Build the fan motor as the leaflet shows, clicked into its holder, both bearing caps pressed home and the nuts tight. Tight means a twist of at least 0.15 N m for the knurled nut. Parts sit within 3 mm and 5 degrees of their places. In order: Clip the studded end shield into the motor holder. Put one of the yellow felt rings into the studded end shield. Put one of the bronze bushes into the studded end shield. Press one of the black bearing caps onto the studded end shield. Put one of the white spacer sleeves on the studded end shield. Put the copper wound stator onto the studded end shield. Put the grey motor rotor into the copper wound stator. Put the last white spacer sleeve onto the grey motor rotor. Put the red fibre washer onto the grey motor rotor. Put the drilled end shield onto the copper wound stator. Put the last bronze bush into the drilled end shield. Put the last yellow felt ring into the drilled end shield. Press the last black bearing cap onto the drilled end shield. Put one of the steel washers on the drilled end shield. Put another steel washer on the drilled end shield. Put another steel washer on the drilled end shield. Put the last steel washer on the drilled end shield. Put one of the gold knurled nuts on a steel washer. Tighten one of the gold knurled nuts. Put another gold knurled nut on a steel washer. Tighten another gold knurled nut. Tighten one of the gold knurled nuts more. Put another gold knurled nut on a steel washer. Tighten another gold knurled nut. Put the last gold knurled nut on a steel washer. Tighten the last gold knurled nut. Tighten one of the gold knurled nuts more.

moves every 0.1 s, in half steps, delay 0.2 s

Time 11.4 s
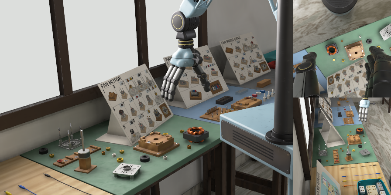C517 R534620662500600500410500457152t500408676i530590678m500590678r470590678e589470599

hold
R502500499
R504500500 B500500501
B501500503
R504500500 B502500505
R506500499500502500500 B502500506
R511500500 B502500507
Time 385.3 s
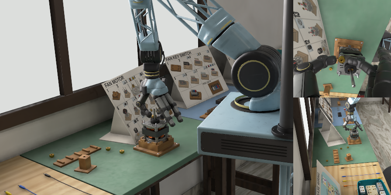C517 R500653679500600500581500442027t500473658i530613666m500524660r470612668e497495605

R502500499500412500500
R500500500500412500500
R500500500500414500500i500501499
R500500500500414500500r500504496
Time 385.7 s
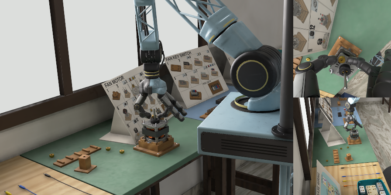C517 R500653679500600500600500497026t500474658i530624658m500524660r470621660e505491610

R500498500500412500500r500504496
R500498500500432500500
R500500500498468501500r500503497
hold
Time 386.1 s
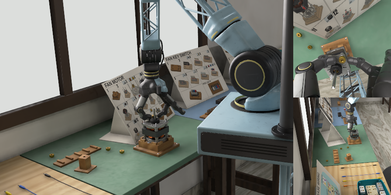C517 R500652679500600500581500558026t500474658i530624657m500524660r470622660e512488615

hold
hold
Rt500503500m500497500
Rt500505500m500495500
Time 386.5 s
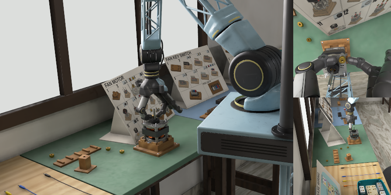C517 R500653679500600499577500564026t500474658i530624657m500524660r470621660e513488615

Rm500495500
Rt500504500m500495500
Rt500503500m500499500
Rt500498500
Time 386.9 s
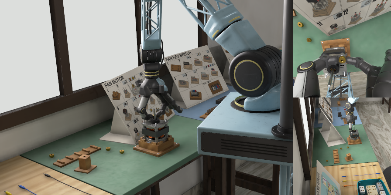C517 R500653679500600499577500564017t500479658i530624657m500519660r470621660e513488615

Rt500500499i500498502m500496498r500503498
Rt500503497i500493506m500492496r500499501
Rt500505497i500493506m500490495r500494505
Ri500492506r500492506
R499498498500520500500t500505498i500492506m500491496r500491507
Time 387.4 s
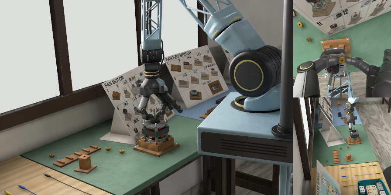C517 R500653680500600499577500564015t500479657i530619662m500517659r470620661e513488616

R499498498500554500500i500492506r500493505
R499498498502580499500i500492505r500492505
R499500498502588499500i500492505m500490496r500495503
R500500500500588500500i500492505r500495503
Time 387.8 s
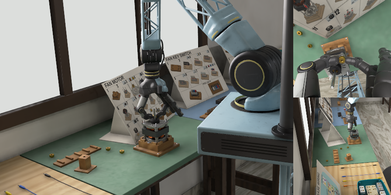C517 R500653679500600499594500533014t500480657i530610669m500517660r470609669e509489612

R500498500500588500500i500492505r500494503
R500500500500588500500
R499500498500586500500i500496502r500495502
R500500500502566499500r500495502
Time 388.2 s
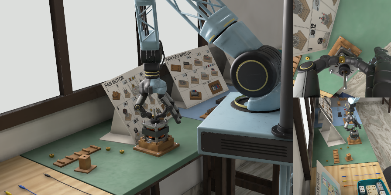C517 R500653679499600500595500468014t500480657i530600674m500517660r470602673e501493607

R500500500502532499500r500495502
R500498500500508500500i500498500r500496502
hold
Ri500497501
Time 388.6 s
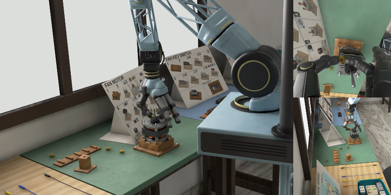C517 R500653679499600500580501440014t500480657i530597675m500517660r470596675e497495604

Rt500502499i500500501m500495498
Rt500499500i500501500m500499500r500501499
Rm500501500
hold
Rt500499500m500501500
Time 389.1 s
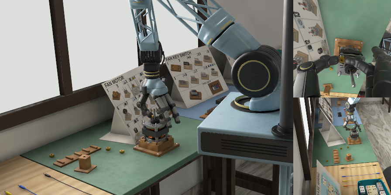C517 R500652679499600500581501441018t500478658i530597676m500519661r470596675e497495604

hold
Rt500495500i500502499m500505499r500502499
Rt500495500i500515492m500506499r500515492
Rt500497500i500517490m500504500r500520489
Ri500516490r500516490
R502500499500480500500i500511491r500514490
